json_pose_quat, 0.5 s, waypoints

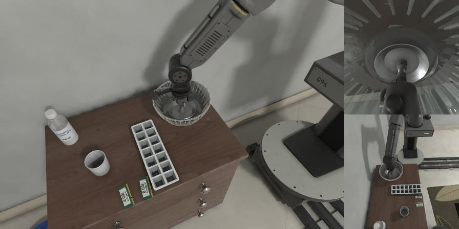R 561 -250 8, 0 0 -100, 0 -100 0, 0. Camera 759 215 607, -20 -60 -77, -92 39 -6
{"arm": {"position": [0.561, -0.250, 0.008], "rotation": [0.000, -1.000, 0.000, 0.000], "gripper": 0.000}}

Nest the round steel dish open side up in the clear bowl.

{"arm": {"position": [0.561, -0.250, 0.006], "rotation": [0.001, -1.000, 0.000, 0.001], "gripper": 0.040}}
